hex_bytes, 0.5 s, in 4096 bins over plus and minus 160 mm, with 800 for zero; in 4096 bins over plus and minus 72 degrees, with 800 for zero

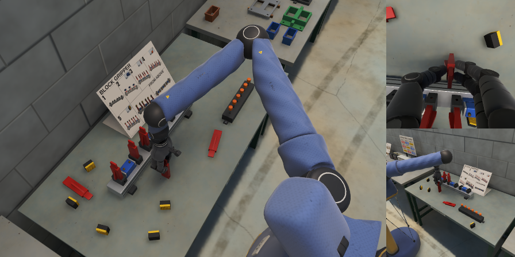R -121 1256 693, 1 100 1, -47 2 -88, 14, tips 0 -20 177, 15 18 177, -15 17 178. Base. Camera 1379, 0 82 57, 100 0 0

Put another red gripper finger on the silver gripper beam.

7F97F878F800800800FFF8008FE77F8007447A880072C7AB800800800
